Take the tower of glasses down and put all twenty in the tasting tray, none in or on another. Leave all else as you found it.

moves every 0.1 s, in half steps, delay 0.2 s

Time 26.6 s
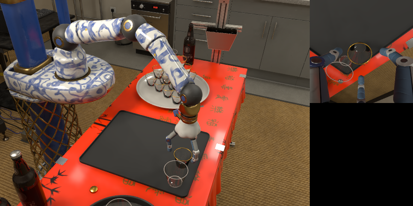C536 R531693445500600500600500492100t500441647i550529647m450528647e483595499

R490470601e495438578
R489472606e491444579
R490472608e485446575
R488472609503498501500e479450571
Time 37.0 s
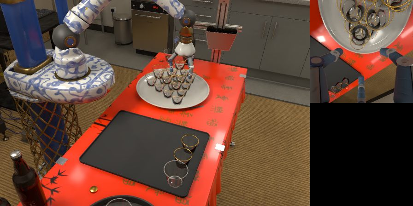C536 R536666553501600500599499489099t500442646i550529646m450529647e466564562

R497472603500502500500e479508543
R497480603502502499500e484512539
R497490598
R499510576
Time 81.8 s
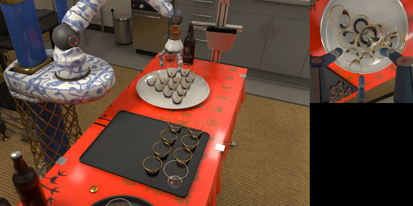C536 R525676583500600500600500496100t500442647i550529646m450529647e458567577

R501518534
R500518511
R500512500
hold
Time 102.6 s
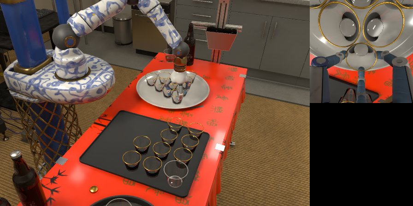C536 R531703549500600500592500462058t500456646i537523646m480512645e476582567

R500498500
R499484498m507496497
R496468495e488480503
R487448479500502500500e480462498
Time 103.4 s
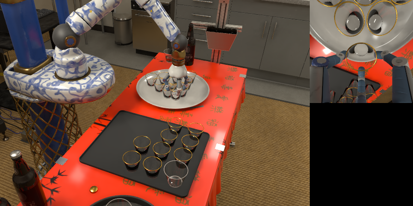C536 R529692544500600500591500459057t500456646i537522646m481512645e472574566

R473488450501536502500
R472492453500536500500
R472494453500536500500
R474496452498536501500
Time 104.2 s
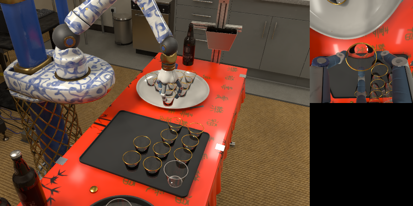C536 R515686521500600500556500417057t500456646i536523646m480512645e470567558

R472498453498536501500e505502491
R472498453500536500500e507502486
R471498451500536500500i491492497m508496497
R472500453500536500500
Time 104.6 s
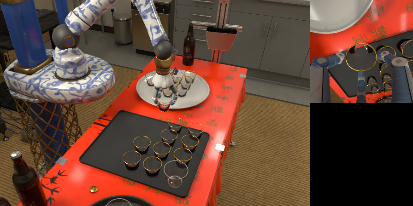C536 R509685511500600500531500405057t500456647i536523646m480512646e471566555

R472502453500536500500
R472504453500536500500
R474506452500536500500
R474510452498536501500
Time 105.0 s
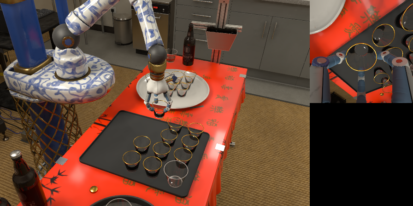C536 R504686501500600500507500400057t500456647i536522646m480512646e472566550

R472516453498536501500e519520477
R471532449500532500500e525528466
R470548448500526500500t499508498i491493498m507497497e530536453
R476558458500516500500e531540455
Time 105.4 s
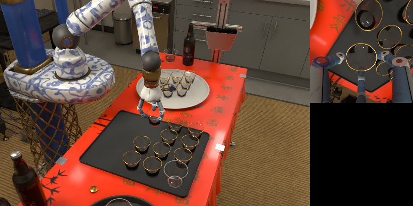C536 R497689490500600500476500403057t500456647i536522646m480512646e476569545

R486560476
R494548492
R499528498
R500512500
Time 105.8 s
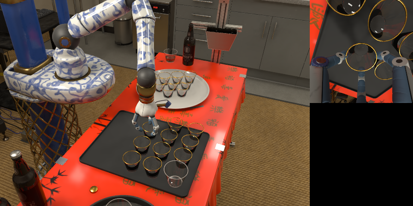C536 R493702482500600500466500406057t500456646i536522646m480512645e482577536

hold
hold
Rt500504500i496496500m504498499
R500500500t500501500i500500501m500500501
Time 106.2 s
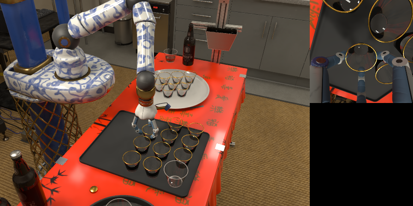C536 R493704482500600500467500406056t500456646i536522646m480512645e483579534

Rt500499500i501500500m499501500
Rt500499500i501501500m499501500
Rt500498500i502501500m498501500
Rt500497500i502501500m497501500
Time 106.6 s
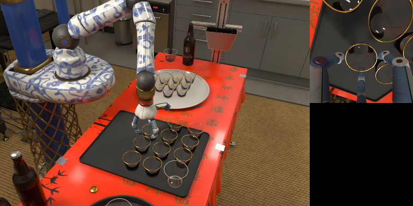C536 R493704482500600500467500406059t500455646i537523646m479512646e483579534

Rt500492500i507503500m488507500
R500498500t500487500i512505500m479512500
R500484500m477513500
R500468500t500496500i505502500m484509500
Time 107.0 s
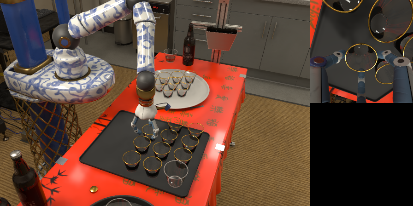C536 R493704482500600500467500406073t500449646i542525646m472517646e483579534

R500450500t500501500i501500500
R498440501t500503500
R498450501
R500468500
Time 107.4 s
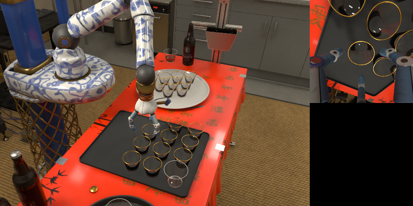C536 R493695482501600500467500406097t500442646i549528646m453527646e481575536

R502486499e497498510
R500496500
hold
hold
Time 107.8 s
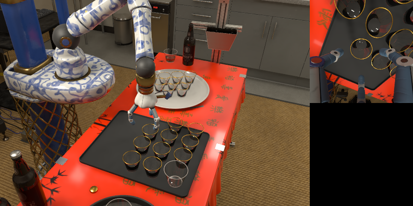C536 R493690482500600500467500406096t500444646i549528646m452528646e477570538

hold
B498504500
B494511500
B489518500
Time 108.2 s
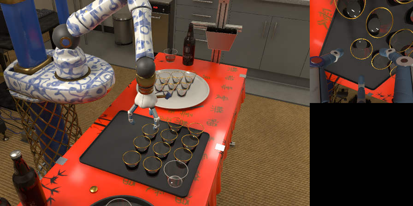C536 R493690482500600500467500406096t500444646i549528646m452528646e478570539

B485523499
B483528499
B481533499
B479536499
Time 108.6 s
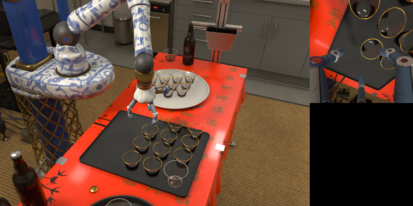C536 R491689492500600500467500406096t500444646i549528646m452528646e476570547

B478536499
B479534500
B481531500
B484527499
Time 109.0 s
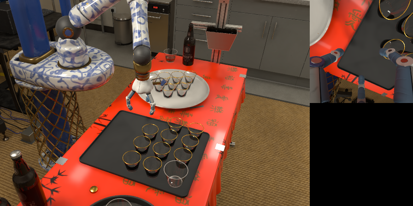C536 R489689507500600500466500406096t500444646i549528646m452528646e474570564

B487521499
B491515500
B496508500
hold
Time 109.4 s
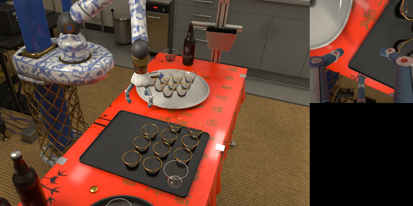C536 R487689522500600500466500406096t500444646i549528646m452528646e472570577

hold
hold
hold
hold
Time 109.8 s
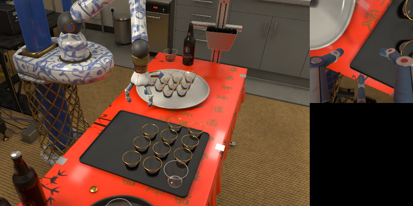C536 R487689523500600500466500406096t500444646i549528646m452528646e472570580

R509500511504500498500t500501500i499499500m502499500
R522500526507500497500t500507500i494496500m506496500
R539502547507500497500t500512500i489494500m511494500
R556504566507502497500t500511500i489494500m511494500
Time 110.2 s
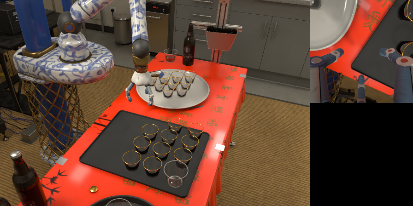C536 R488690525501600502466502406094t500445646i548528646m453527646e471570580

R565504579507502497500t500511500i489494500m511494500
R569504582509502496500t500511500i490494500m510494500e501514543
R569504582509502496500t500511500i490494500m510494500
R567506578509502496500t500511500i490494500m510494500
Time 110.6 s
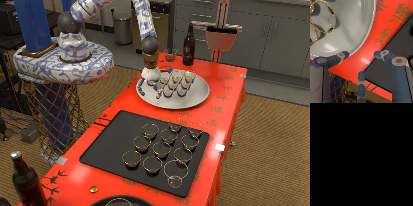C536 R500690540503600507465508407065t500459646i535520646m466520646e471571586

R556508566509500496500t500501500i498499500m502499500
R540510550509500496500t500504499i494496498m506496498
R522514528509500496500t500504500i496498500m503498500
R508516508507500495500t500504501
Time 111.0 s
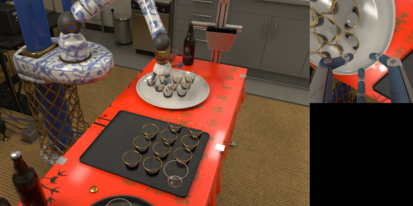C536 R514692555505599514465514408045t500469646i527515646m474515646e472575593

R502510499t500500501i501501501m498501501
R499504498502500499500t500503499i496498499m504498499
R500500500t500501500i499500500m500501500
Rt500504499i496498499m504498499
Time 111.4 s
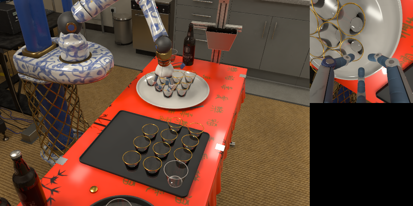C536 R515695558507598517465519408038t500472647i524514646m477513646e473576591

Rt500500501i501500501m499500501
Rm499500501
R502508499t500504501i497498501m503498501
R505522502
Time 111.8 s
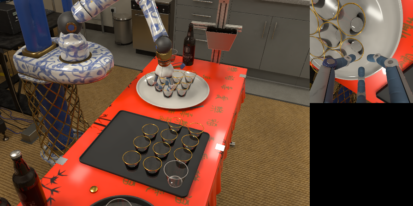C536 R515695558507598518465519408034t500475647i521512646m479512646e473576591

R509532505t500506500i495497500m505497500e514526503
R505532507t500506500i495497500m505497500e514526503
R502524506t500506500i495497500m505497500e509516501
R501514502t500506500i495497500m505497500e504508500
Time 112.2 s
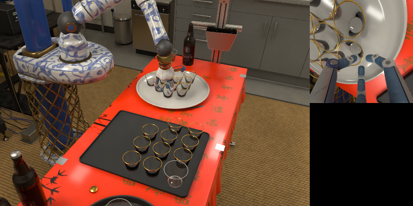C536 R517700559506598518465519408024t500480647i518510647m483510647e475580591

Rt500506499i494497499m505497499
Rt500506499i494497499m505497499
Rt500506500i495497500m505497500
Rt500505500i496497500m504498500
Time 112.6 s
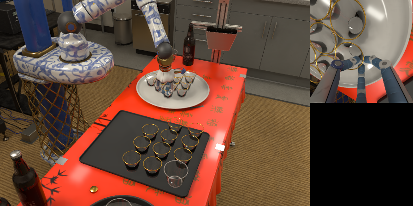C536 R517703559507598518465519408009t500488647i511507647m488507647e477582591

Rt500501499i498499499m501499499
Rt500504497i494497496m505497496
Rt500507496i491494494m509494494
Rt500509495i490493493m510494493
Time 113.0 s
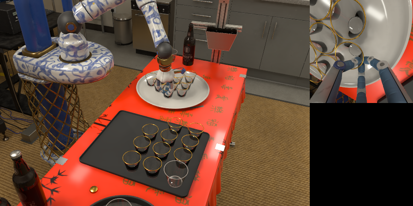C536 R517702559507598518465519408004t500491647i509505647m491506647e476582591

Ri492494494m509494494
Rm508494495
Ri492494495
hold
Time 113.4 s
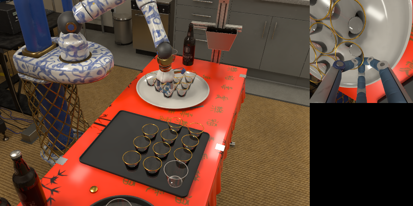C536 R517702559507598518465519408001t500492646i507505645m493505645e476582591

hold
R499486498
R498468496i493493495
R492448480500504500500
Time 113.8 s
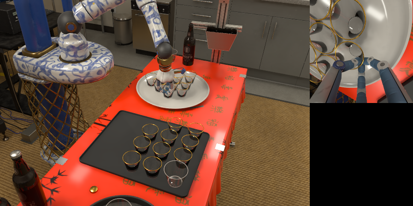C536 R517702559507598518465519408001t500492646i507505645m492505645e476582591

R485438463500508500500
R481448454500518500500
R481466454500528500500e491482489
R482480456501534502500
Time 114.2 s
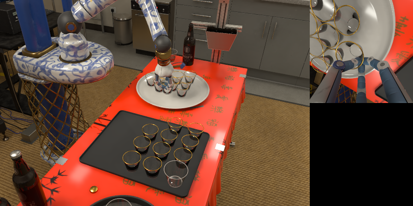C536 R515692555508598517462519409001t500492646i507505645m492505645e473575590

R482488458501536502500
R483492459500536500500
R483492459500536500500
R485492459500536500500i493492495m507493496
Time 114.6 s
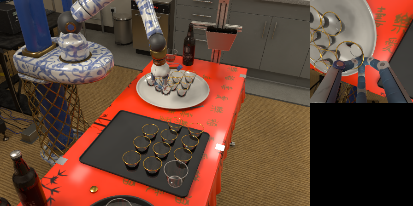C536 R511687544512598515439519423001t500492646i507505645m492505645e472572587

R483496459498536501500
R483496459498536501500e503504492
R483498459500534500500e505506491
R482500458500536500500
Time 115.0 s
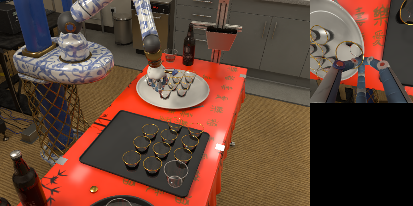C536 R507686535516598511420519443001t500491646i507504645m492504646e471571584

R482500458500536500500
R483500459500536500500
R485502459500536500500
R485506459498536501500i494492495
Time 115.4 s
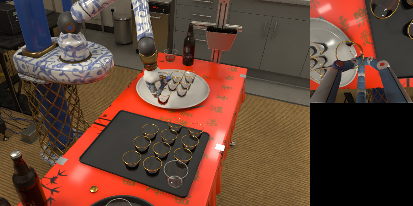C536 R504686525518598507408519466001t500491646i507504645m492504646e472572581

R483508459498534501500
R484512461499534498500e512516486
R484516461499536498500e514522486
R484530457500534500500
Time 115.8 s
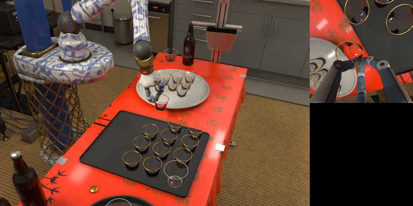C536 R500687516519598501402519492001t500491646i507504645m493504646e474574577

R483544455500526500500
R485556465498516501500
R492558480
R497546493
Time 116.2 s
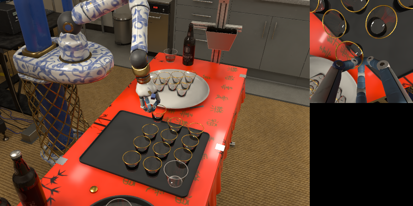C536 R497695507519598497403519514001t500491646i507504645m493504646e478580571

R499528498
R500512500t500509495i495493496m506494496
Re503508501
hold
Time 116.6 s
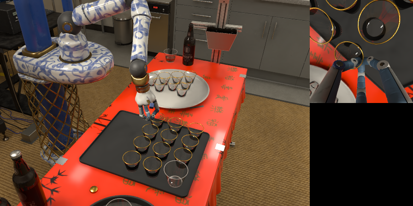C536 R496704505519598496403519516001t500491646i507504645m493504646e480587567

hold
R500500500502500499500t500507496i496494497m504495497
Rt500502499i499498499m501498499
Rt500499500i501500500m499500500
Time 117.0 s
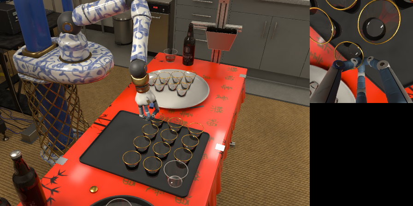C536 R496704505519598497403519516001t500491646i507504645m493504646e481587567

Rt500499500i501501500m499501500
Rt500499500i502501500m498501500
Rt500498500i502501500m498501500
Rt500494500i506503500m495503500
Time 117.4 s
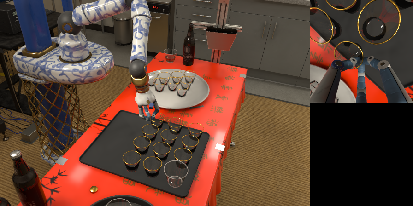C536 R496704505519598497403519516004t500489646i508505646m492505646e480587567

R500498500t500489500i510506501m490506501
R500486500t500485500i514508501m486508501
R501472502t500483500i516509501m484509501
R499458503499500503500t500482500i517510500m483510500
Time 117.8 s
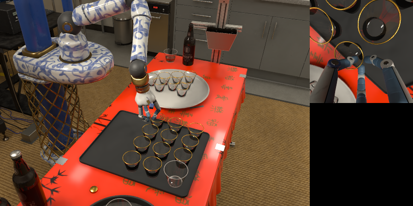C536 R496703505519598497403519516021t500480646i516509646m484509646e480587567

R503452507500500504500t500482500i517510500m483510500
R519466525502498506500t500483500i517510500m484510500e496488536
R534482546502492506500t500483500i516509500m484509500
R546492563500482506500t500487500i512507500m488507500
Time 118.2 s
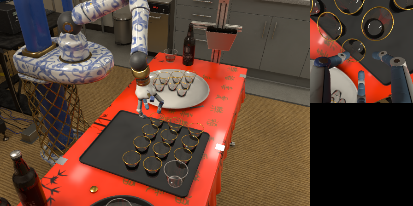C536 R497694507517598497403518515067t500457647i536521647m464521647e478581570

R552496572500472506500
R555496575500466506500
R552496574500466506500e497508549
R552498574500466506500e498512548
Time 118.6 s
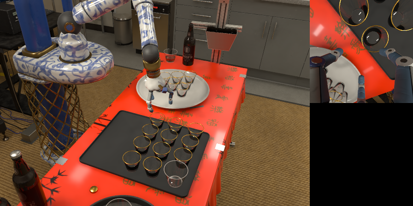C536 R507693521513599500401513500098t500442647i549529647m451528647e478581580

R552498574500466504500e497512545
R554496573498464505500
R552496574498464505500
R552498574500466504500
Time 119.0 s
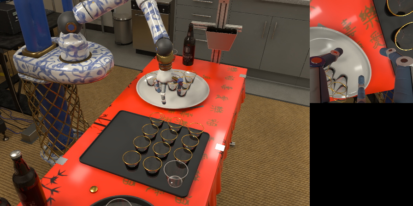C536 R518692537508600502404508474100t500442647i550529647m450529647e477583591

R552498574500466504500
R555500575497468503500
R552500574497472503500e500528532
R543502562497482503500
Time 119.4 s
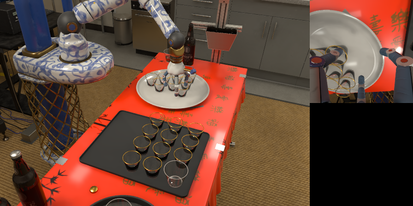C536 R530692553503600502414504449100t500442647i550529647m450529647e476586598

R533506547497492503500
R520512526
R508516510
hold
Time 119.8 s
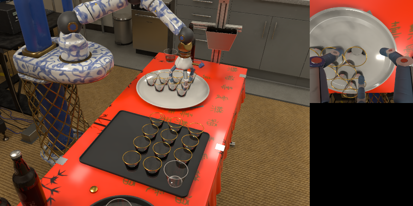C536 R538693566500600499420500440100t500442647i550529647m450529647e477592604

hold
R500500500
hold
hold
